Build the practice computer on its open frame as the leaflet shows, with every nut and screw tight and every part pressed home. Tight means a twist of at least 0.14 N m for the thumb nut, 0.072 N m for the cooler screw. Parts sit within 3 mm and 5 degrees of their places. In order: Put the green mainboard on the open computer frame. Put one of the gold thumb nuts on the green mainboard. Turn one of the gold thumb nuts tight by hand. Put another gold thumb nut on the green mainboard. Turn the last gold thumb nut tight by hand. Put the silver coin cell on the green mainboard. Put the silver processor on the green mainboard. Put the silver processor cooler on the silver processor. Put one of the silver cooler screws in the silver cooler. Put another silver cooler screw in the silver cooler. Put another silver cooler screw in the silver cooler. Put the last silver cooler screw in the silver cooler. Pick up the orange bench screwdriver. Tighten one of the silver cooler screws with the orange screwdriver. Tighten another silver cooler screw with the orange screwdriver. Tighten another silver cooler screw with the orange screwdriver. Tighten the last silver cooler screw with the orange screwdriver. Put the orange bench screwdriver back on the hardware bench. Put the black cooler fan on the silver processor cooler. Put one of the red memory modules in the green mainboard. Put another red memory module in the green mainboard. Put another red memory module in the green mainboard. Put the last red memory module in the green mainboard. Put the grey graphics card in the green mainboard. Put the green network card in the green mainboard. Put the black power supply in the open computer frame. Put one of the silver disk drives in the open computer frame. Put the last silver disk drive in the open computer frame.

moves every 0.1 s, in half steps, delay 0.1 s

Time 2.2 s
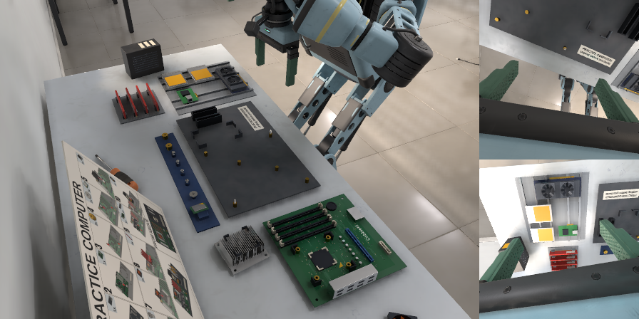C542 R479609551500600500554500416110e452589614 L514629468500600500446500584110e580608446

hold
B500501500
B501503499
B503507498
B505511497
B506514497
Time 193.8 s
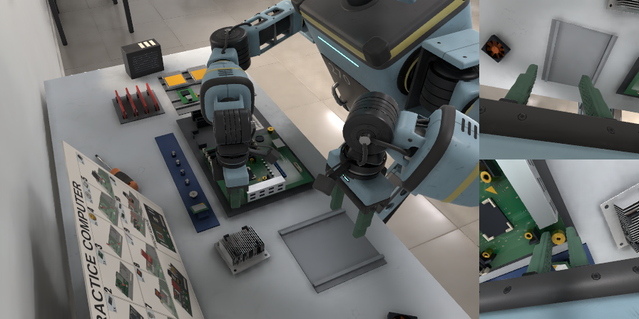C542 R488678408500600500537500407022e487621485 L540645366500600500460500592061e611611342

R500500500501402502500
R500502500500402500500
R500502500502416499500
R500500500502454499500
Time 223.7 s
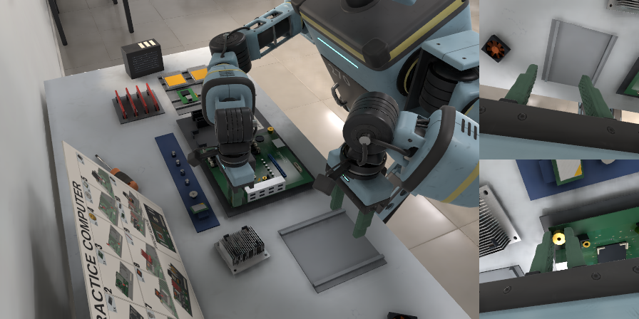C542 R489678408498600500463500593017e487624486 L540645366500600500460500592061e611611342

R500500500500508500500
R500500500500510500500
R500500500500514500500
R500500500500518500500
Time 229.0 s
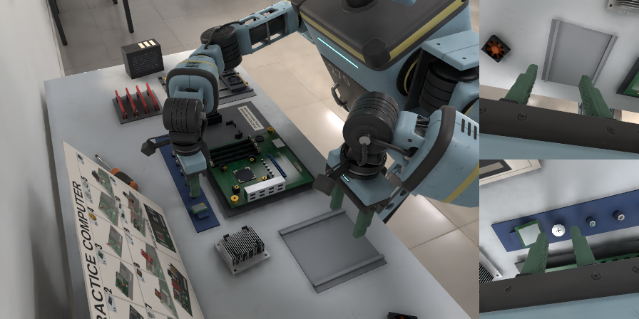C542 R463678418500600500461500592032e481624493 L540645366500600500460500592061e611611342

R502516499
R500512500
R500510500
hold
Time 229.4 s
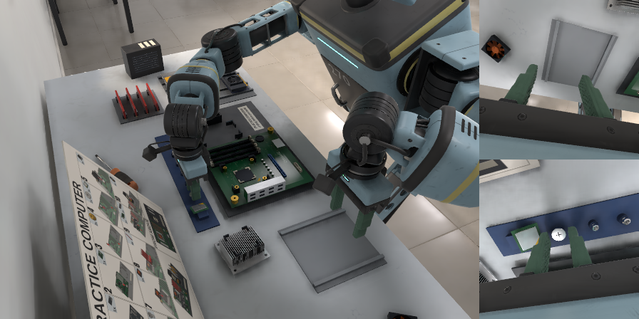C542 R464682418500600500460500592027e481625493 L540645366500600500460500592061e611611342

R500502500501500502500
hold
hold
R500498500500500500495
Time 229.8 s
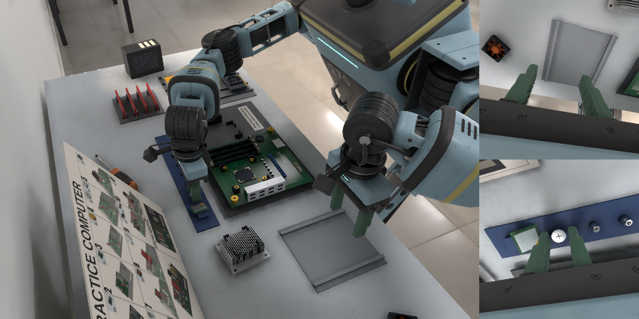C542 R464682418499600500460499592027e482625493 L540645366500600500460500592061e611611342

hold
R500500500500500500495
R500500500500500500495
hold
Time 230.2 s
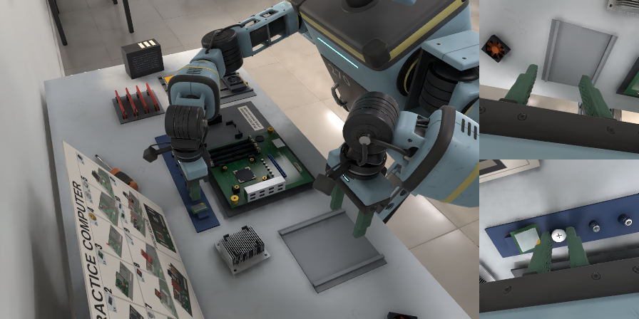C542 R464682418499600500460499592020e482625493 L540645366500600500460500592061e611611342

R500500500500500500495
hold
R500500500500500500495
R500500500500500500504
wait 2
R500492500
R502482499
R502468499
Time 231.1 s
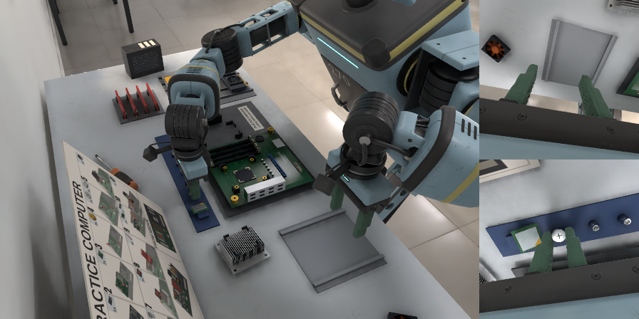C542 R464680418499600500460499592019e481624493 L540645366500600500460500592061e611611342

R501456502
R509450511
R519454524
R532470541
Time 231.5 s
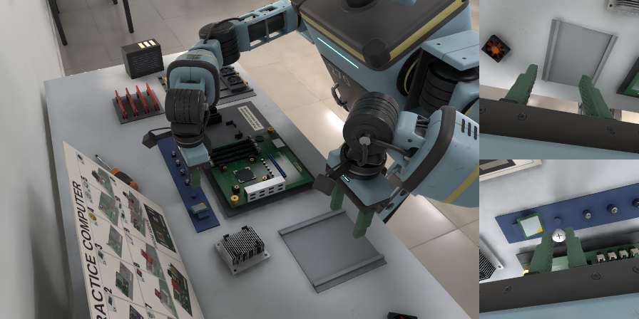C542 R466670420499600500460499592019e479620496 L540645366500600500460500592061e611611342

R544488558
R550498563501500497500
R553500564
R558500565
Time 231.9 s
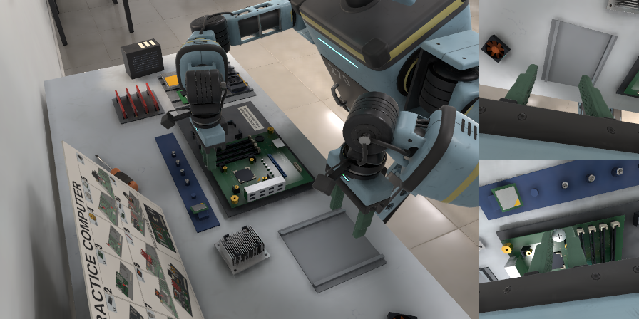C542 R476668433499600500460500592019e472622510 L540645366500600500460500592061e611611342

R561500566
R559498567
R557498568
R556500566
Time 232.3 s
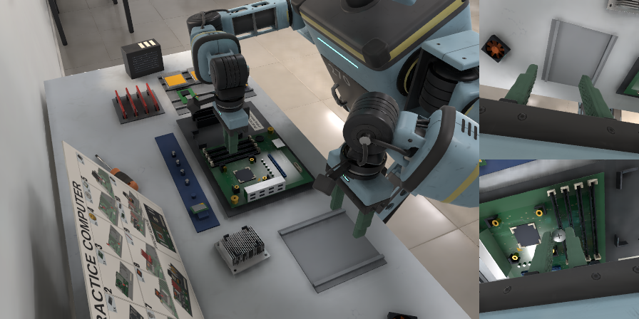C542 R489668448499600500460500592019e469624521 L540645366500600500460500592061e611611342

R554502563
R552510560
R547518555
R538526547
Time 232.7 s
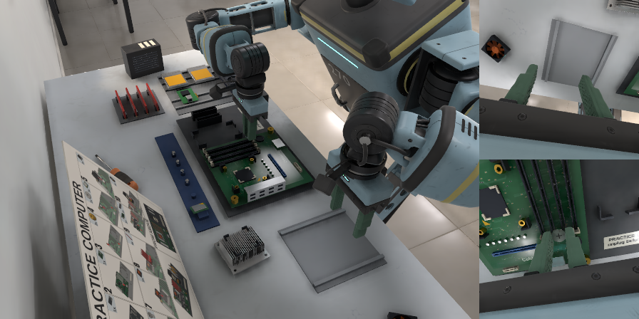C542 R501670461499600500460500592019e468627530 L540645366500600500460500592061e611611342

R528530535
R519526524
R511516514
R506508506
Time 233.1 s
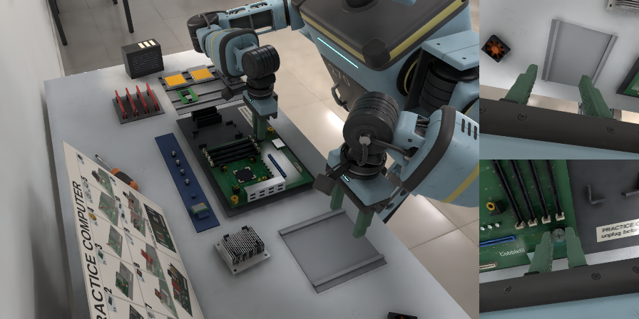C542 R505675467500600500460500592019e468630533 L540645366500600500460500592061e611611342

hold
hold
hold
R498506501
R498512501
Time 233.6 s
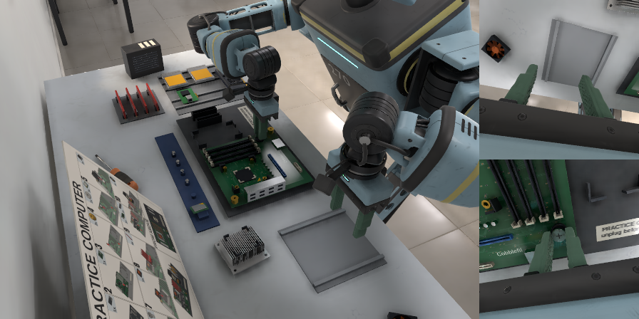C542 R506676467500600500460500592019e468631533 L540645366500600500460500592061e611611342

R498510501
R500504500
hold
hold
hold
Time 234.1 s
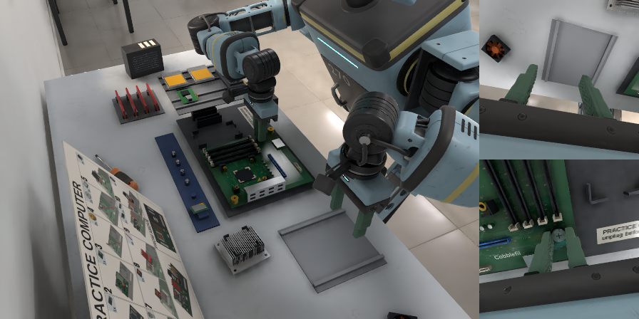C542 R506677467500600500460500592019e468632534 L540645366500600500460500592061e611611342

R500500500500502500500
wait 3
R502502499
hold
R500502500
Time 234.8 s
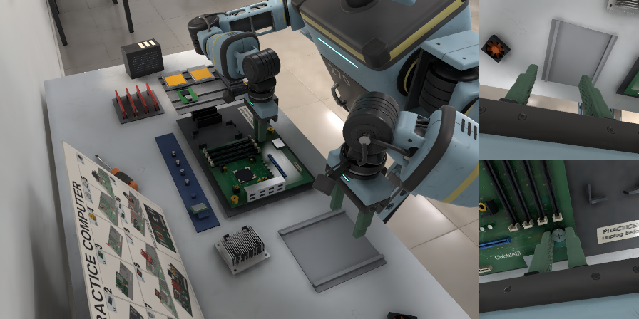C542 R506677467500600500461500592019e468632533 L540645366500600500460500592061e611611342

hold
R500502500
hold
R500502500
R501502502
hold
R500502500
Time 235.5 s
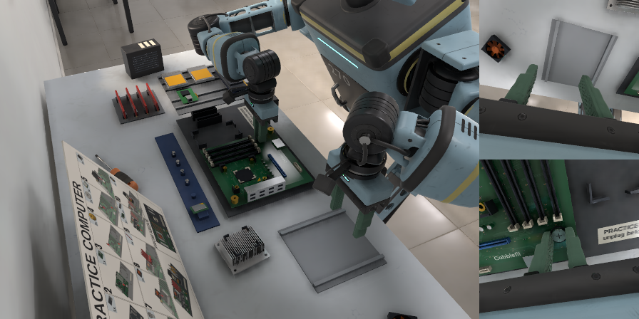C542 R506678467500600500461500592019e468632534 L540645366500600500460500592061e611611342

R500500500
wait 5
R500500500499500498515
R500500500499500498505
R500500500500500500500
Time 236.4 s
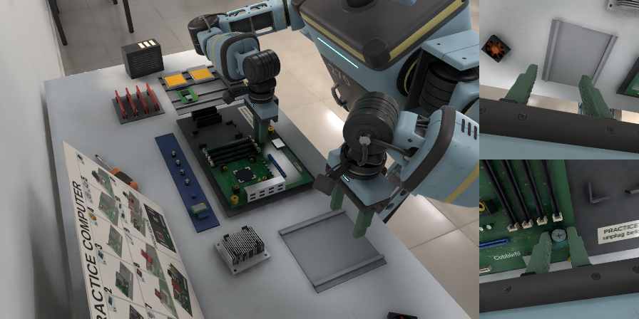C542 R506678467500600500461500592024e468632534 L540645366500600500460500592061e611611342

hold
hold
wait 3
R500494500
R500488500
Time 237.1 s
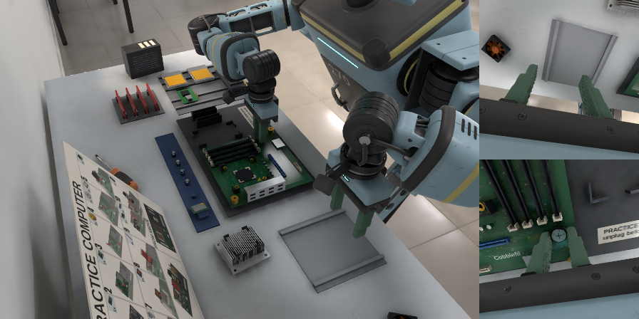C542 R506677467500600500461500592024e468632534 L540645366500600500460500592061e611611342

R500490500
hold
hold
R500502500500500500476
R498504501
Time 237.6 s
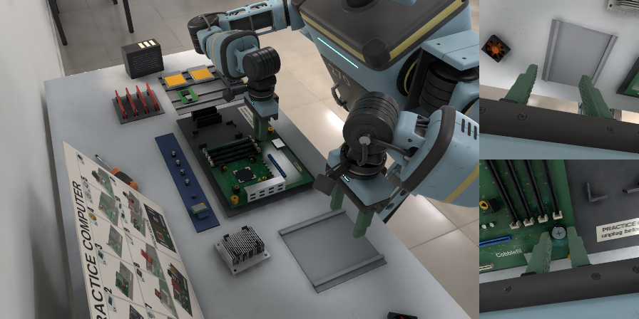C542 R506676467500600500461500592024e468631534 L540645366500600500460500592061e611611342

hold
hold
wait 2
R500502500
hold
